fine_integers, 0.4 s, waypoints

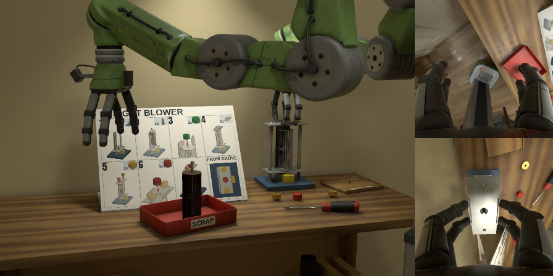R 567 -426 1067, 0 0 -100, -85 53 0, 53, tips 18 -34 146, 18 35 146, -18 35 146, -18 -34 146. L 516 279 1113, 0 0 -100, 45 -89 0, 126, tips 18 74 147, 18 -74 147, -18 -74 147, -18 74 147. Base. Camera -372 916 1298, 68 -71 -18, -72 -69 0
56681,-42650,106720,-15180,27445,29,5316,1831,-3434,14632,1842,3481,14619,-1842,3456,14640,-1842,-3437,14648,51618,27938,111311,30562,7201,-33,12610,1842,7400,14657,1842,-7407,14654,-1842,-7407,14654,-1842,7408,14653,0,0,0

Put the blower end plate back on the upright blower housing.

56672,-42695,107829,-15182,27448,33,6930,1831,-4287,14632,1842,4306,14617,-1842,4305,14638,-1842,-4326,14647,51605,27955,111314,30560,7200,-34,12610,1842,7401,14657,1842,-7407,14654,-1842,-7407,14654,-1842,7408,14653,5,0,1
